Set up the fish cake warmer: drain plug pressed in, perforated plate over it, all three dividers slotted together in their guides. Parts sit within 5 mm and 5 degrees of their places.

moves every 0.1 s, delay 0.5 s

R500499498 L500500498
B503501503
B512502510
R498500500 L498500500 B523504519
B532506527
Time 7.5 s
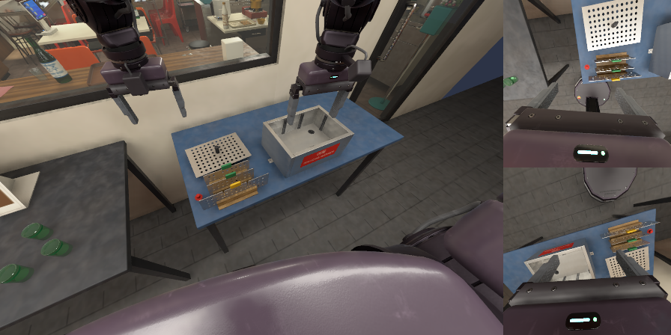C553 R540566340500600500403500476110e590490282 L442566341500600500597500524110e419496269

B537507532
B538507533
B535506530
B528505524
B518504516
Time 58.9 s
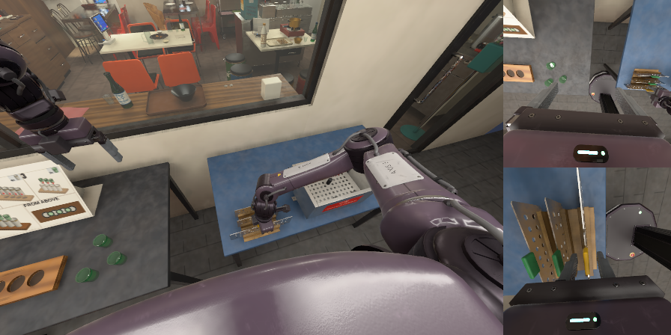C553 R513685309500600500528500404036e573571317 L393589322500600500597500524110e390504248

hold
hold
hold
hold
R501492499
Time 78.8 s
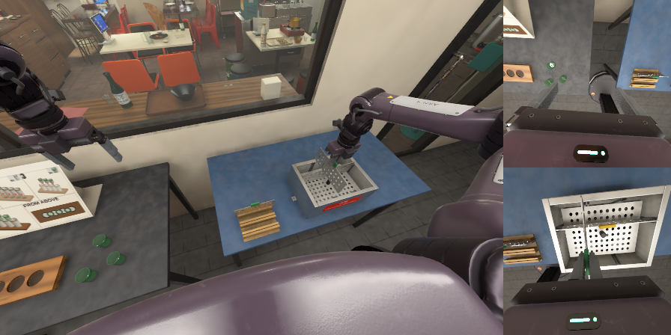C553 R589641361500600500596500528008e612542296 L393589322500600500597500524110e390504247

hold
hold
hold
R498497498
R497497498
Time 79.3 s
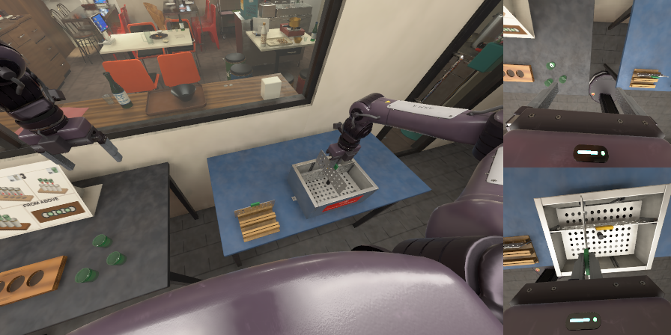C553 R591645362500600500596500528008e611543297 L393589322500600500597500524110e390504247

hold
hold
hold
R499499499
R499500499
R498502499500499500500
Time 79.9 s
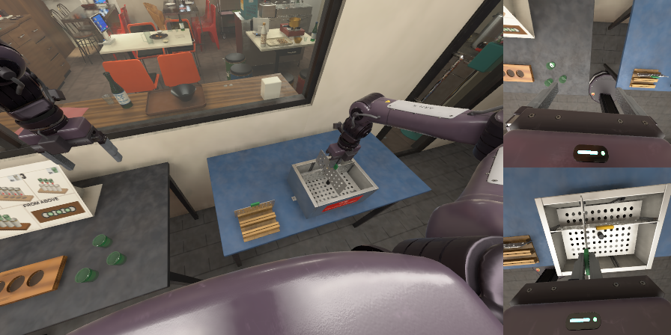C553 R591644362500600500596500528008e611543297 L393589322500600500597500524110e390504247

R498503499
R499504499
R500504499
R499504498
R499503498
R499501498
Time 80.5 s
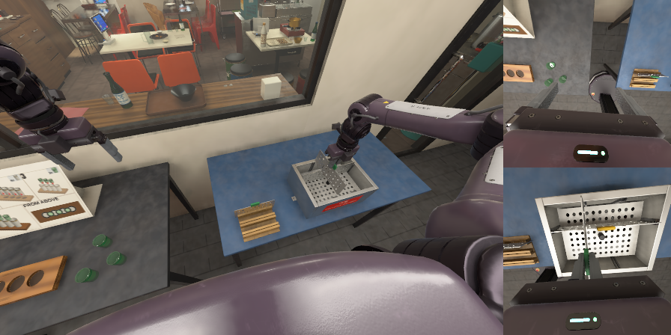C553 R590646362500600500596500529008e611543297 L393589322500600500597500524110e390504247

R499500499
hold
hold
hold
R500500498
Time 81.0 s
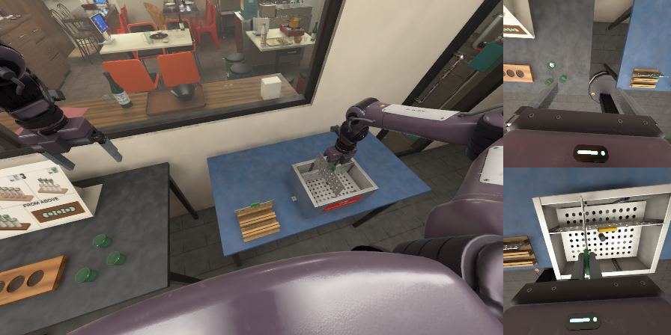C553 R590649362500600500596500528008e610544298 L393589322500600500597500524110e390504247

R500502498
R501504498
R501505498e498508503
R500507499e497507505
R500509499e495505506
R499508499
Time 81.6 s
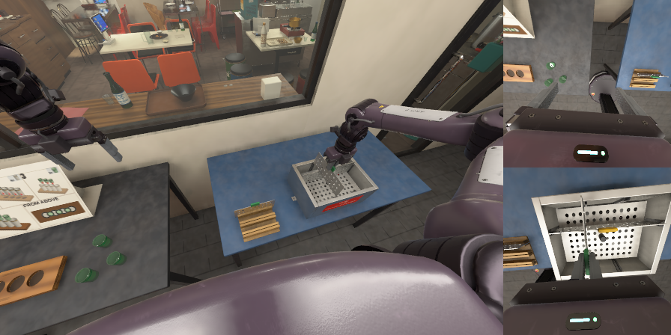C553 R590650362500600500596500528008e610544299 L393589322500600500597500524110e390504247

R500508498
R500508498
R499508498
R499509498
R500509499
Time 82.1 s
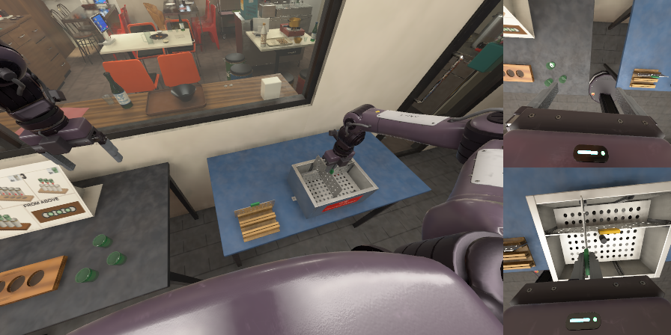C553 R590655362500600500596500528008e609547299 L393589322500600500597500524110e390504247

R500508499
R500508499
R500508499
R500509498
R500508498
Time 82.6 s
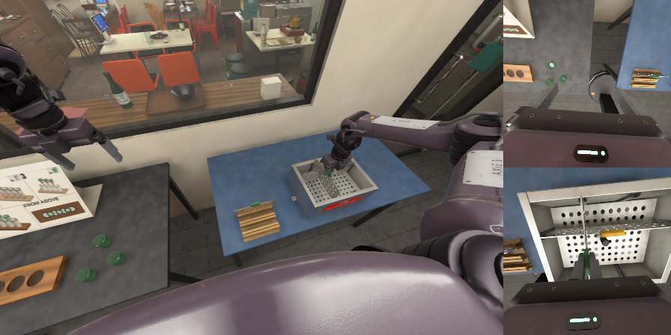C553 R590661362500600500596500528008e607550301 L393589322500600500597500524110e390504247

R500506498
R500504499
R499502499
hold
hold
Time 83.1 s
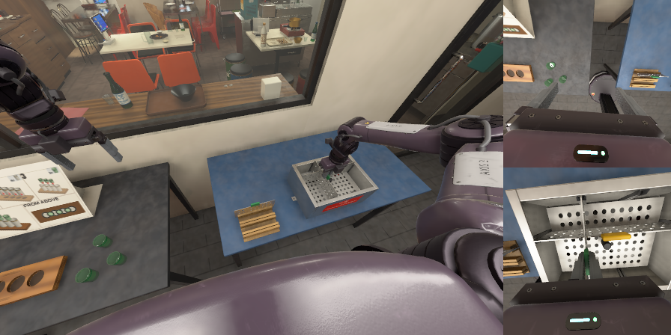C553 R590667362500600500596500528008e606553303 L393589322500600500597500524110e390504247

hold
R500502499500500501528
hold
hold
hold
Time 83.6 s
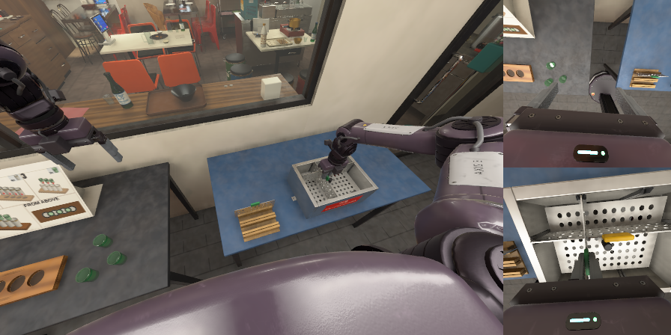C553 R590668362501600500596499528008e605553304 L393589322500600500597500524110e390504248

hold
hold
hold
hold
hold
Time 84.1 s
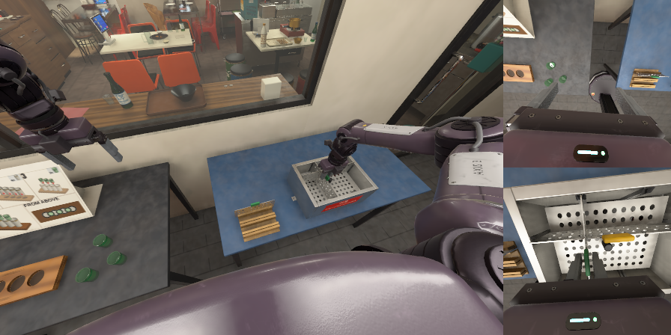C553 R590668362500600500596500528026e605554303 L393589322500600500597500524110e390504248

hold
R499490498
R500480498
R500470498
R499463497
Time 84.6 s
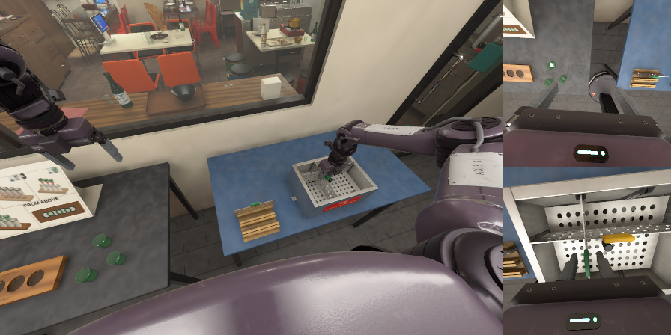C553 R590669362500600500596500528036e605554303 L393589322500600500597500524110e390504248

R494466496500503500500
R486475494500507500500
R476488492499512500500
R470499490499516499500
R466504489500518499500e491501510
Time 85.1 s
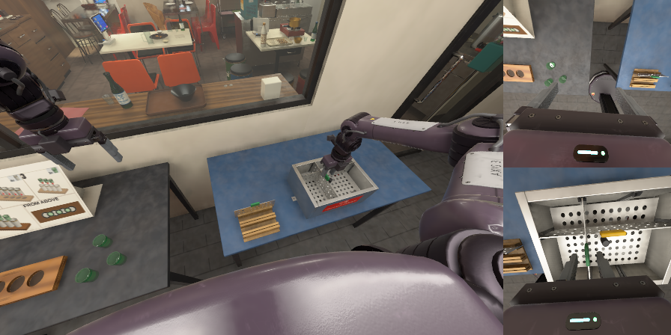C553 R590659362500600500596500528036e608550300 L393589322500600500597500524110e390504247

R466505488500518500500e490500510
R467504487500517501500
R468504487500517500500
R467504487500518500500
R466504487500518500500
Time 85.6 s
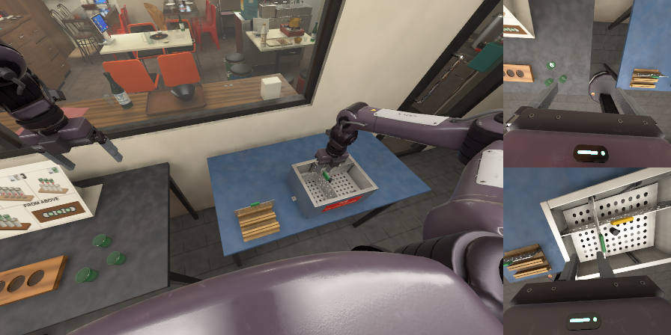C553 R579651358500600500600500508036e610547299 L393589322500600500597500524110e390504248

R466504487500518500500
R466504487500518501500
R467505486500517500500
R467505486500517500500
R467505487500518500500
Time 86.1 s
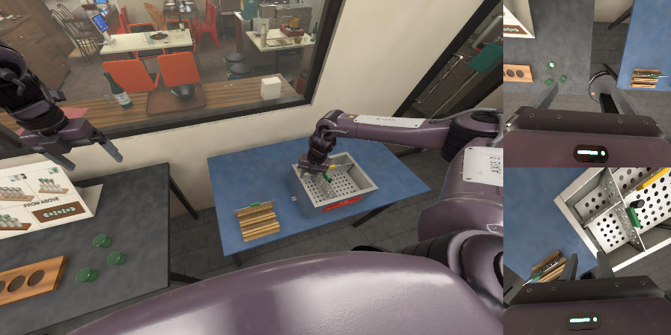C553 R561654352500600500596500474036e606549303 L393589322500600500597500524110e390504248

R467505488500518500500e479507513
R467504489500517501500e478505513
R467505487500517501500
R468505487500518500500
R469505488500518500500
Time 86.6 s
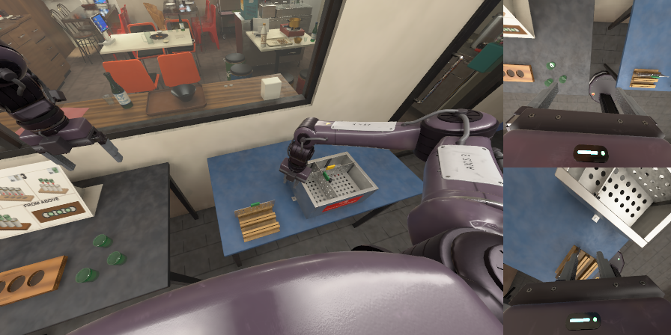C553 R542657345500600500582500443036e599553309 L393589322500600500597500524110e390504248

R469504489500518500500
R469505489500518500500
R469508489500517500500
R472512489500516500500
R482524492501510500500
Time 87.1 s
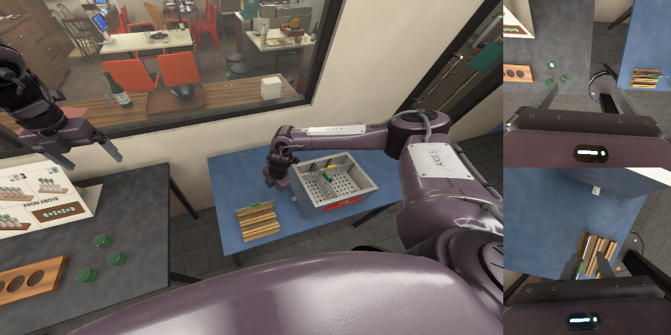C553 R524660339500600500558500419036e588558315 L393589322500600500597500524110e390504248

R492535495501504500500
R498537498
R500533500500500501500e488514497
R502526499e490510498
R501518499
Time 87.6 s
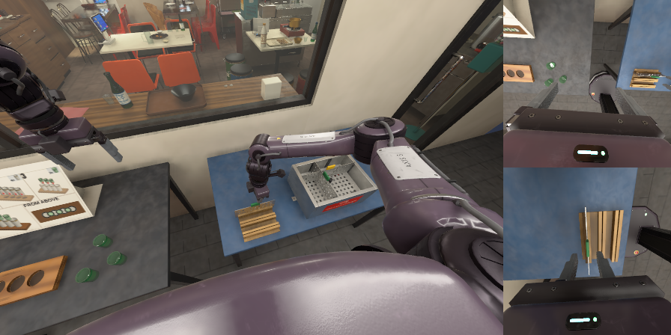C553 R507668333500600500529500404036e572567319 L393589322500600500597500524110e391504248

R501509498
R501502499
hold
hold
hold
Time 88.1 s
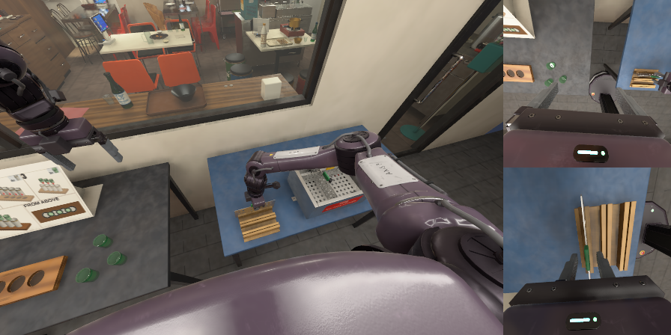C553 R506684333500600500528500404036e567574317 L393589322500600500597500524110e390504247

hold
hold
R502499500
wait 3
R501500499500500500464
hold
hold
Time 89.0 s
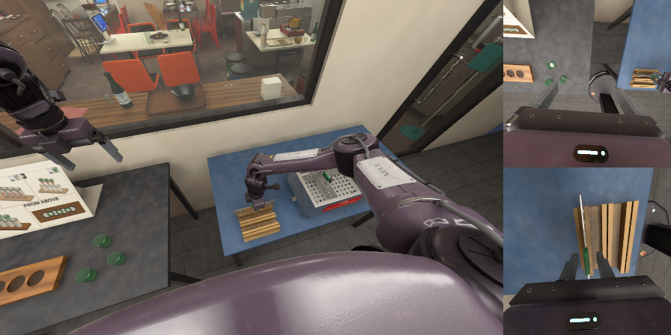C553 R506685333500600500528500404036e567575317 L393589322500600500597500524110e390504248

R501499499
hold
hold
hold
hold
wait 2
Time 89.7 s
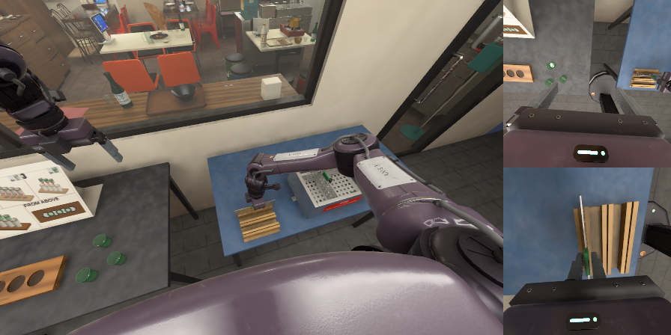C553 R506685333500600500528500404009e567575317 L393589322500600500597500524110e390504248

R501492499
R502484499
R501476499
R501469498
R501463499
R501461500
R501461499
R501461499e503481504
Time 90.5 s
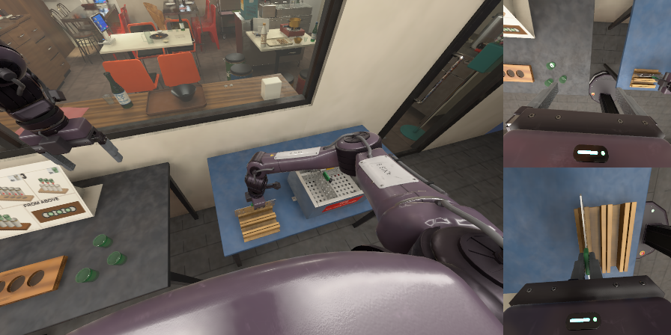C553 R506682333500600500528500404008e568574317 L393589322500600500597500524110e390504247

R501463499e503478504
R502464500e502473504
R507470502500504500500e503471503
R512478504500509500500e508476500
R517487505500512500500e510487498
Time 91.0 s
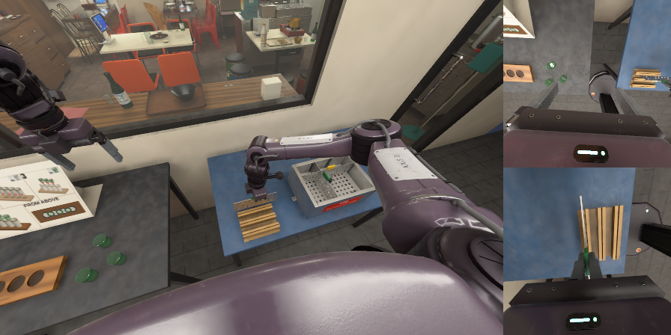C553 R506663333500600500528500404008e573565319 L393589322500600500597500524110e390504247

R520492506500514500500e513492496
R522495507500515500500e513490496
R523496507500515500500e514492495
R523496506500516500500e516498495
R522496507500516500500e515499494
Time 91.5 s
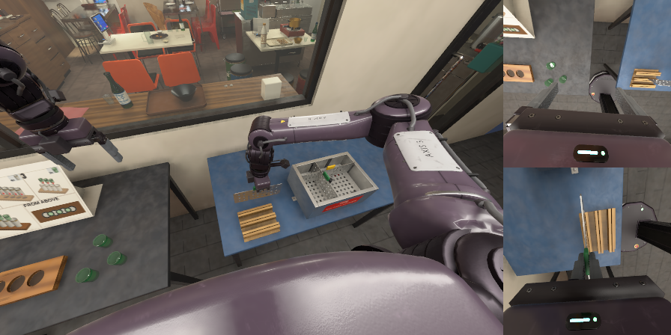C553 R510645334500600500519500402008e579550319 L393589322500600500597500524110e390504247

R521496507500515500500
R521495506500515500500
R522495507500515500500
R523495507500515500500
R523495507500515500500
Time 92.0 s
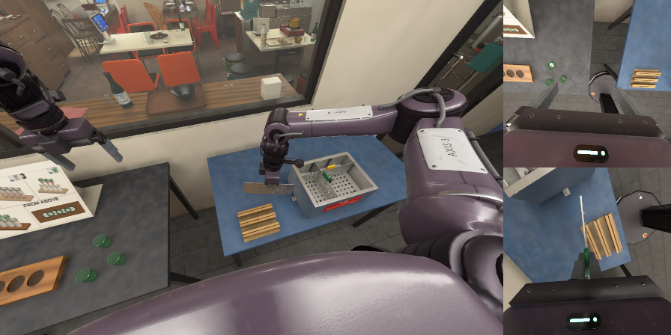C553 R521643338500600500492500400008e586547316 L393589322500600500597500524110e390504247

R522495506500515500500
R522495506500515500500
R522495506500515500500
R522495506500515500500
R522496505500515500500
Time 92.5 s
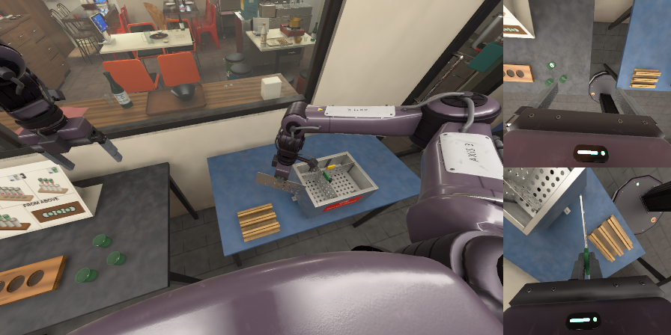C553 R534641343500600500461500408008e597547310 L393589322500600500597500524110e390504247

R522495506500515500500e507496493
R521494506500515499500
R520495506500515499500
R520496505500516500500
R521496505500516500500e507496494
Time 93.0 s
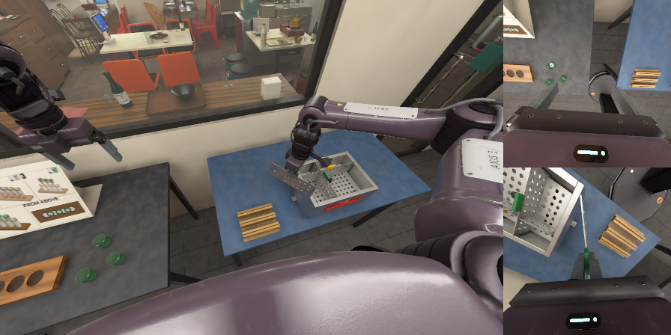C553 R546639347499600500436499424008e604547305 L393589322500600500597500524110e390504247

R522495505501515500500e504492495
R522494506501515500500
R523494507500515500500
R526496508500512500500
R529497510500508500500
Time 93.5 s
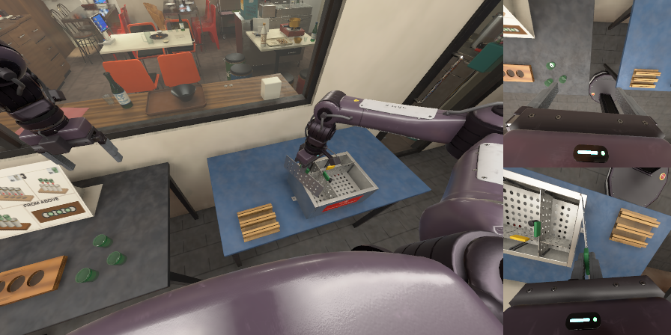C553 R556637350500600500417500444008e607546302 L393589322500600500597500524110e390504247

R532497510500504500500
R534497510
R536498510
R536498510
R537498510
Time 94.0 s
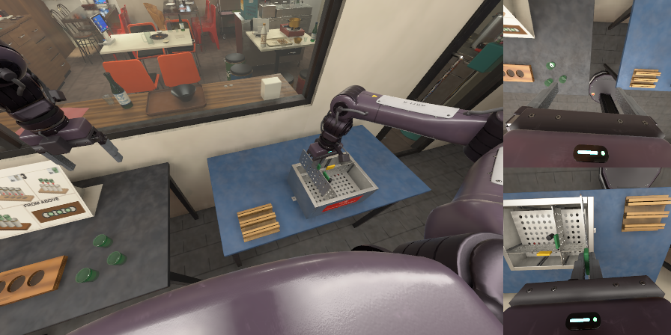C553 R569636355499600500405500468008e611545297 L393589322500600500597500524110e390504248

R537498510e495498504
R535498509e495497506
R534498509e494499507
R533501508
R529505507
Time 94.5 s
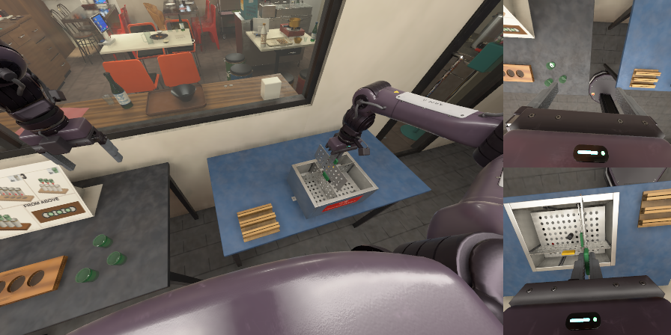C553 R591635362499600500404499472008e613546294 L393589322500600500597500524110e390504248

R519511505
R509517501
R502516498
R500512497
R500505497
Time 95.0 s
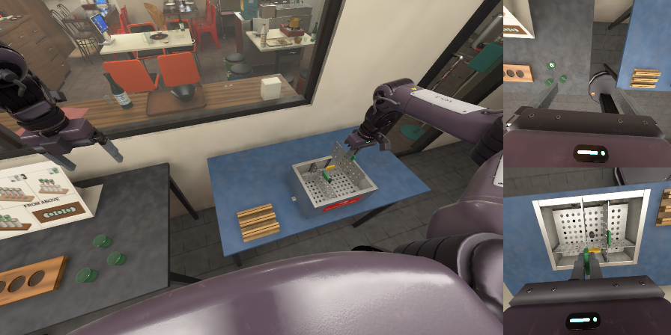C553 R609637367499600500404499472008e612545296 L393590322500600500597500524110e389504248

hold
R499498498
hold
hold
hold
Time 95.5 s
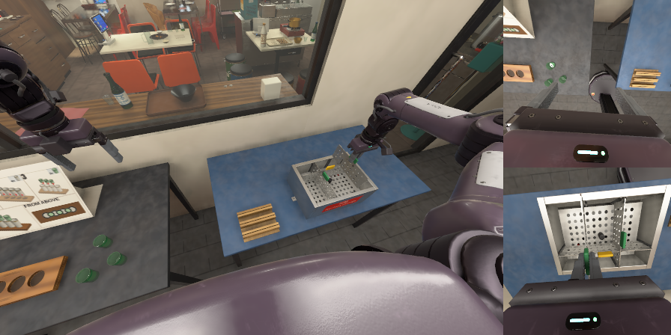C553 R614645368499600500404499472008e610549298 L393590322500600500597500524110e389504247

R498498497
R497497497
hold
hold
hold
R499500498
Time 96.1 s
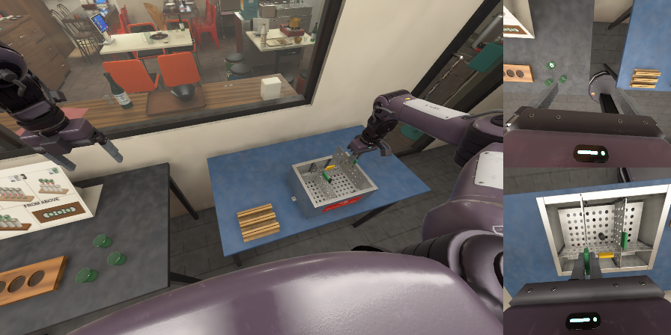C553 R614646368499600500404499472008e610549299 L393590322500600500597500524110e389504247

R499501498
R499502498500501500500
R499504498
R498504499
R498503499
R498502498
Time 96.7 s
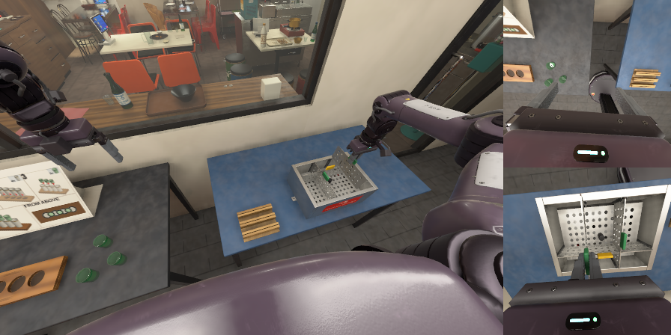C553 R614646368499600500404499472008e610549298 L393590322500600500597500524110e389504247

R499501498
hold
hold
hold
R499500498
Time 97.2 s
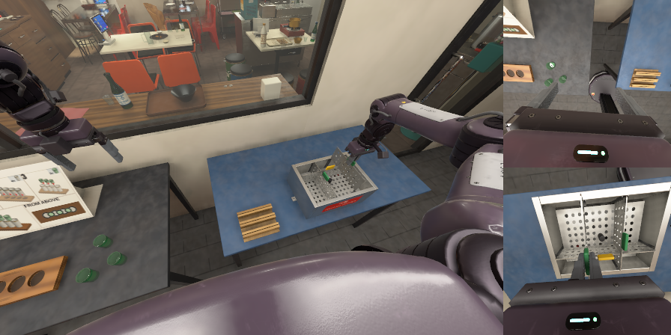C553 R614649368499600500404499472008e609550299 L393590322500600500597500524110e389504247

R499502498
R500504498
R500505498
R500507498
R499508498
R499509498
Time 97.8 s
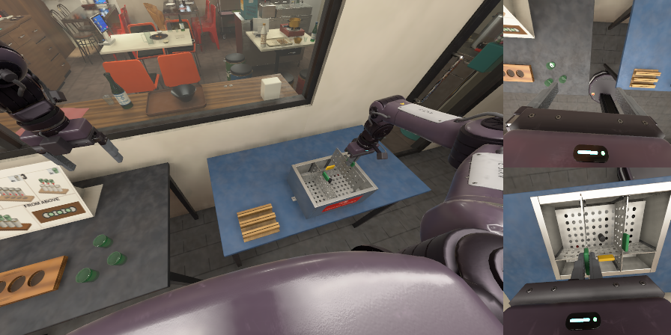C553 R614650368499600500404499472008e609551300 L393589322500600500597500524110e389504247

R499509499
R499508499
R499509498
R499509499
R499508499
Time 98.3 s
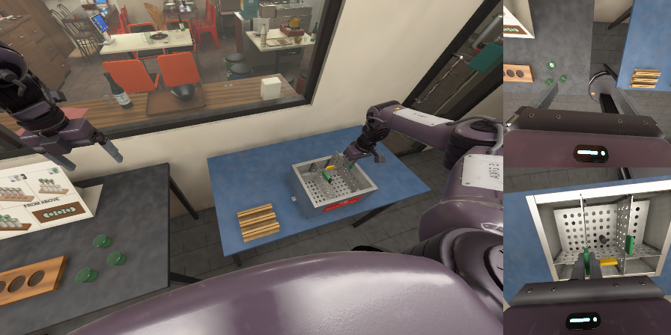C553 R614656368499600500404499472008e607553301 L393589322500600500597500524110e389504247

R499508498
R499509497
R499509497
R499509498
R499507498
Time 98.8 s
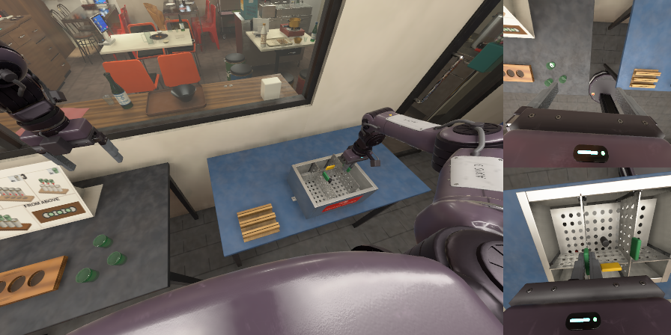C553 R614661368499600500404499472008e606556302 L393590322500600500597500524110e389504247

R499505498
R499503499
R499501499
R499501498
hold
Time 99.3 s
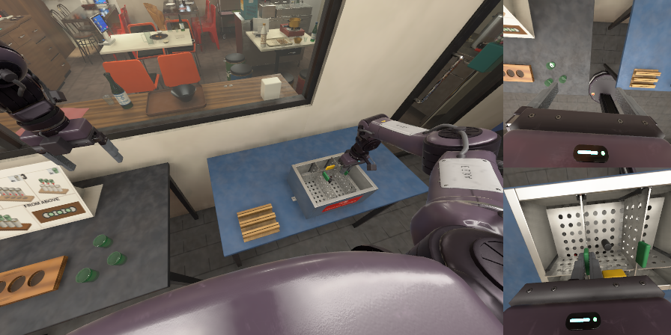C553 R614668368499600500404499472008e603560304 L393589322500600500597500524110e389504247

hold
hold
R499502498500500500537
hold
hold
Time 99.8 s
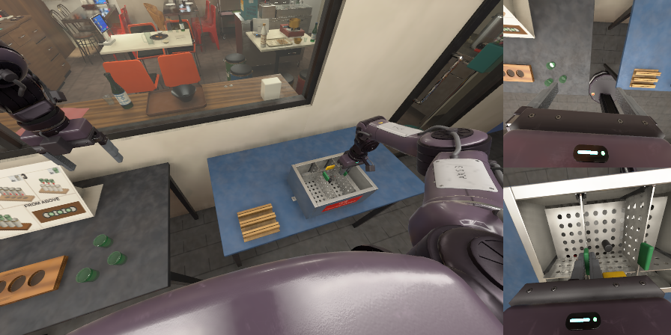C553 R614669369500600500404500473008e602561305 L393590322500600500597500524110e390504248

hold
hold
hold
hold
hold
hold
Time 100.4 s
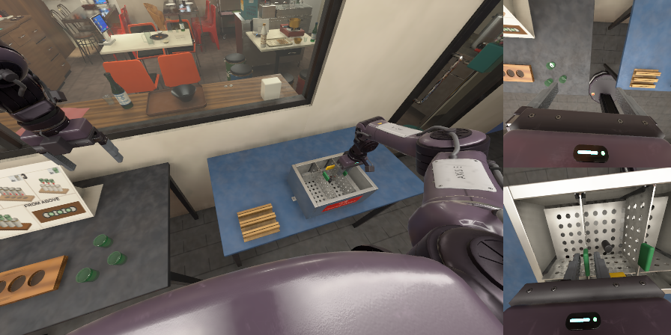C553 R614670369500600500404500472032e602561305 L393590322500600500597500524110e390504248

hold
R499491499e499492502
R500482499e503489499
R500472498e507488497
R499466498e507485496
R499460498e507481495
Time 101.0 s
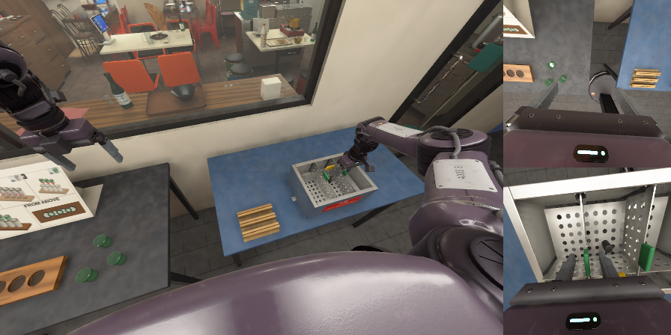C553 R614670368500600500404500473045e602561304 L393589322500600500597500524110e390504248

R498459497
R492464493
R484470490
R476479485
R469486480
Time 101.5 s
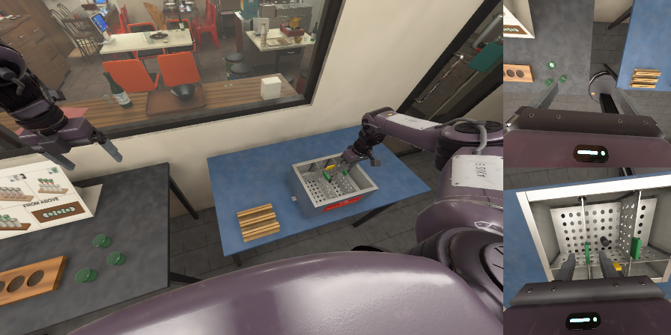C553 R614658369500600500404500472045e606554302 L393589322500600500597500524110e390504247

R465490477
R463491476
R463491476
R463490476
R464490476
